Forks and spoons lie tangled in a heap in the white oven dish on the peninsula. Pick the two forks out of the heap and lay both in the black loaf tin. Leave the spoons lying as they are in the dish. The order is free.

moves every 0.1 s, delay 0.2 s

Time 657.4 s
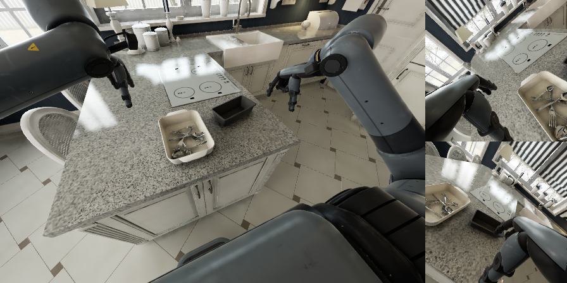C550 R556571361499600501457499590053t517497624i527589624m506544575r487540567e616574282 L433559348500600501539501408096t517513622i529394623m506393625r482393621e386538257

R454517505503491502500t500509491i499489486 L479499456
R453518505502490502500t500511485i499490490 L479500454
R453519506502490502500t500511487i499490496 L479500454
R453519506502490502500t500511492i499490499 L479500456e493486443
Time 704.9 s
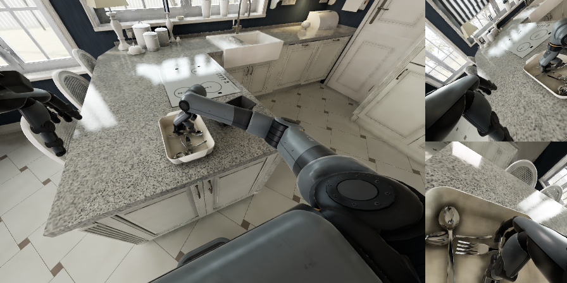C550 R466630375519598498402519509011t517526607i525564609m506544575r487540566e555581327 L415559309500600501539501408096t517513622i529394623m506393625r482393621e379528208

R500506500t500507497i499493497m500500497r500500498
Rt500502499i500499499m500500499r500500501
Rt500501501i500502501m500500501r500500501
hold
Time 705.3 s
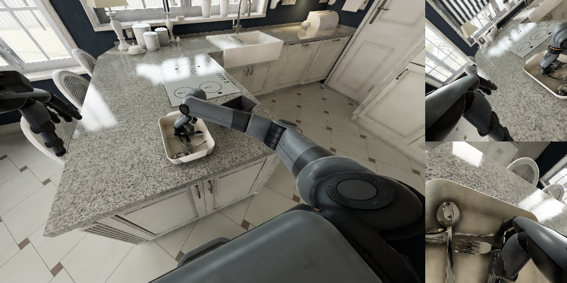C550 R466633375519598498402519509004t518531606i525559607m506544573r487540565e555582327 L415559309500600501539501408096t517513622i529394623m506393625r482393621e379528208

Rm500500501
R500502500
R500504501
R500505501
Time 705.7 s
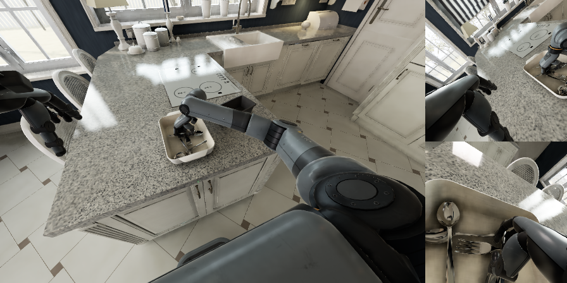C550 R466633375519598498402519509007t517529608i525563609m506544575r487540567e555582327 L415559309500600501539501408096t517513622i529394623m506393625r482393621e379528208

R500504501
R500504500
R500504499
R500505499
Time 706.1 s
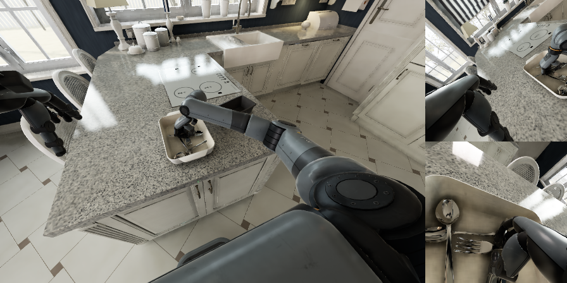C550 R466635376519598498402519509007t518529608i525563609m506544575r487540567e554583326 L415559309500600501539501408096t517513622i529394623m506393625r482393621e379528208

R500500500
R501499500i500501501
Ri500501501
hold
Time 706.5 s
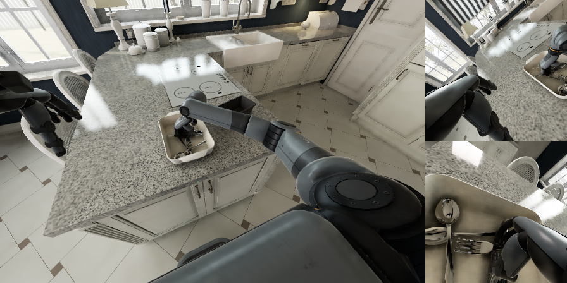C549 R466635376519598498402519509007t518529608i525563609m506544575r487540567e554583326 L415559309500600501539501408096t517513622i529394623m506393625r482393621e379528208

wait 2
R499499501t500504500i500496500
R499499503t500505500i500495500
Ri500495500
Ri500495500
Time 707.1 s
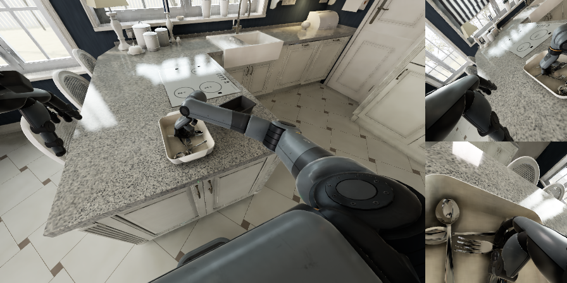C550 R465635376519598498402519509005t518531608i525562609m506544575r487540567e554582327 L415559309500600501539501408096t517513622i529394623m506393625r482393621e379528208

Rt500502500i500495500
Rt500502500i500494500
Rt500503500i500494500
R500500500t500500499i500499499
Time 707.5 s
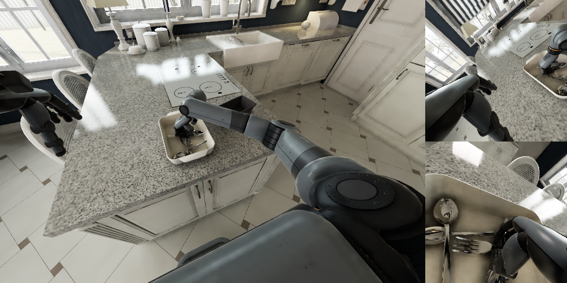C550 R465635376519598498402519509000t518535608i525556609m506544575r487540567e554582327 L415559309500600501539501408096t517513622i529394623m506393625r482393621e379528208

Rt500502498i500498497m500500498r500500499
Rt501504497i500497496m500500497r500500497
hold
Rt501504499i500496499m500500497r500500497
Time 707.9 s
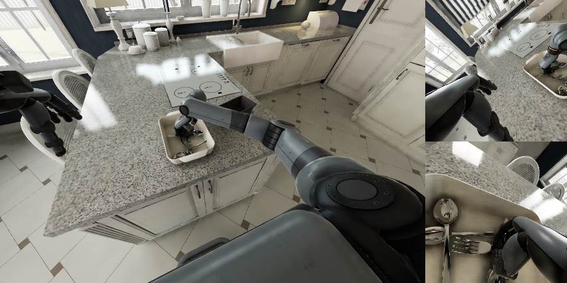C550 R465635376519598498402519509000t517535607i525553608m506544573r487540566e554582327 L415559309500600501539501408096t517513622i529394623m506393625r482393621e379528208

Rm500500497r500500497
Rm500500497r500500497
Rt501504499m500500497r500500497
R500499498501497499500i500496498m500500497r500500497
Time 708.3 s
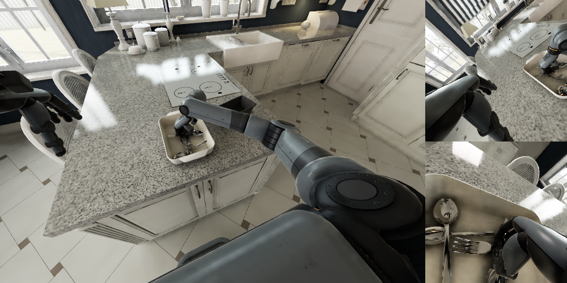C549 R465635377519598498402519509000t517536607i524553609m506544570r487540562e554582327 L415559309500600501539501408096t517513622i529394623m506393625r482393621e379528208

R499498495501494499500m500500497
R498498491501490499500
R498497489501487500500m500501498r500501499
R498497488501485500500
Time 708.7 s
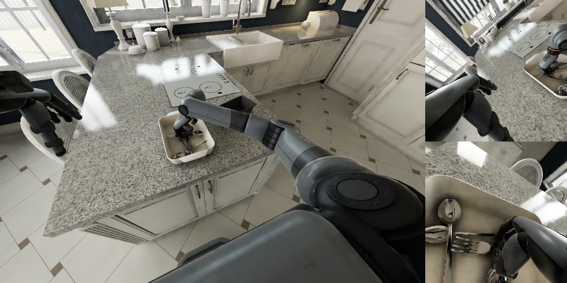C550 R465634374520598501402520501000t517537607i524552608m506544566r487540559e553582327 L415559309500600501539501408096t517513622i529394623m506393625r482393621e379528208

R499498488501485499500
R499499488501485499500
R499500488500486499500
R499500492500491499500
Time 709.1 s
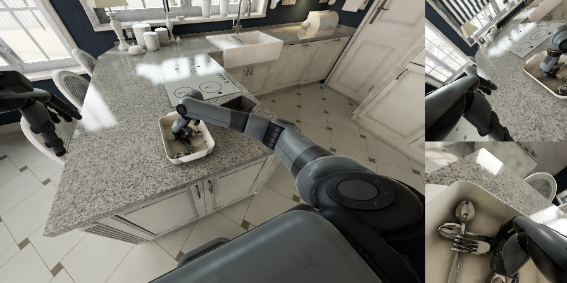C550 R465634370520598506404521482000t517537607i524552608m506545565r487541558e553582327 L415559309500600501539501408096t517513622i529394623m506393625r482393621e379528208

hold
hold
hold
Rt501504498i500496498m500500499r500501499
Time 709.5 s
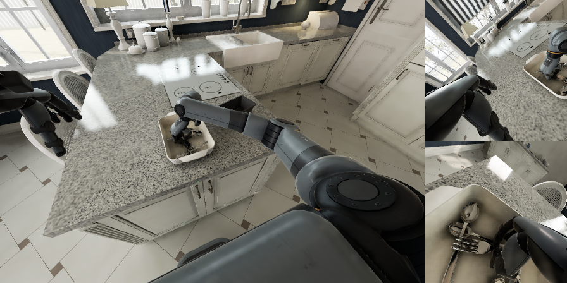C550 R464634368520598509407522472000t517537607i524552608m506545565r487541558e553581327 L415559309500600501539501408096t517513622i529394623m506393625r482393621e379528208

R501498498499497500500
R503496493498492499500
R506495490495489498500
R509494491492491496500
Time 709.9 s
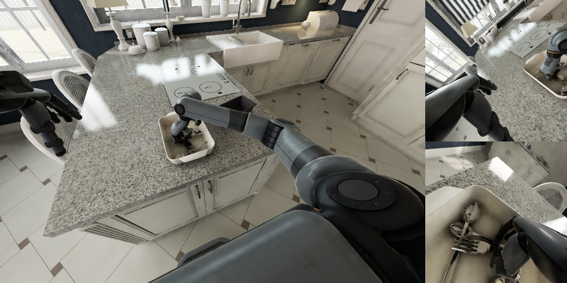C550 R465633366520598509408522466000t517537607i524552608m506545564r487542558e553581327 L415559309500600501539501408096t517513622i529394623m506393625r482393621e379528207

R512493492491496495500i500497499
R514492493490500495500
R513490493492502495500m500499501r500500501
R510488492494502497500
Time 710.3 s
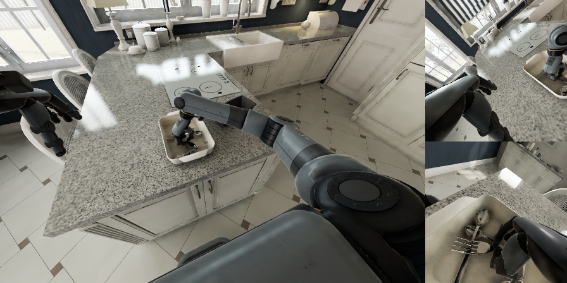C550 R470630362526597498413523457000t517537607i524552609m506545564r487542557e552579328 L415559309500600501539501408096t517513622i529394623m506393625r482393621e379528208

R507485492496501498500
R506483492497501498500
R505479492
R505475491499501500500
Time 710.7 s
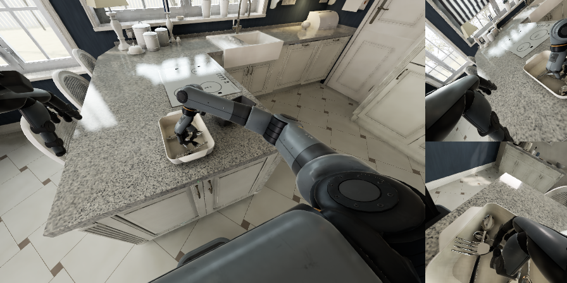C550 R474624359530595492413524457000t517537607i524552609m506544565r487542558e555577329 L415559309500600501539501408096t517513622i529394623m506393625r482393621e379528208

R506470489499501500500
R506465488e511487503
R505472489499500499500e508488503
R502486494
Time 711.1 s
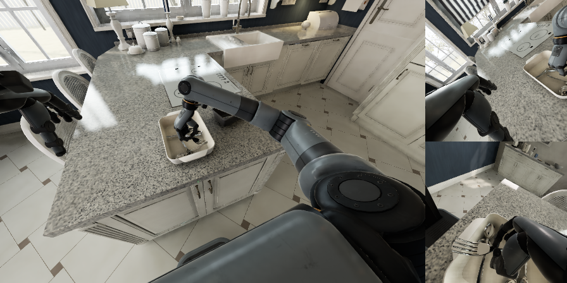C550 R477612354530595491412523458000t517537607i524552609m506544565r487542558e559573330 L415559309500600501539501408096t517513622i529394623m506393625r482393621e379528208

R500497499
R499500501499500500500
hold
hold
